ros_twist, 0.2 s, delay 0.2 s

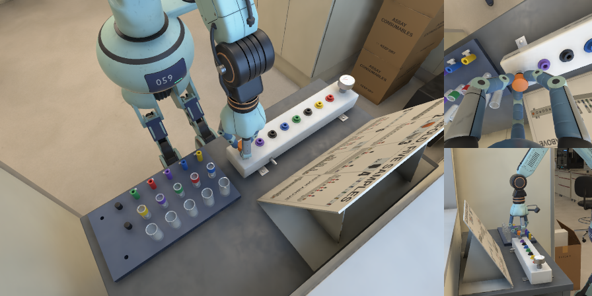R 467 9 72, 0 0 -100, 82 58 0, 20, tips 0 -15 145, 19 8 146, -16 9 146. Base. Camera 746 -203 592, -48 27 -83, 56 83 -5

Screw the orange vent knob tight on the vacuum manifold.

twist: {linear: {x: 0.001, y: 0.005, z: 0.000}, angular: {x: 0.00, y: 0.01, z: -2.07}}
gripper: {position: 0.020}
thumb: {thumb_x: 0.000, thumb_y: 0.000, thumb_z: 0.000}
index: {index_x: 0.001, index_y: 0.005, index_z: -0.001}
middle: {middle_x: 0.000, middle_y: 0.000, middle_z: 0.000}
cmd_vel: {linear: {x: 0.000, y: 0.000}, angular: {z: 0.00}}
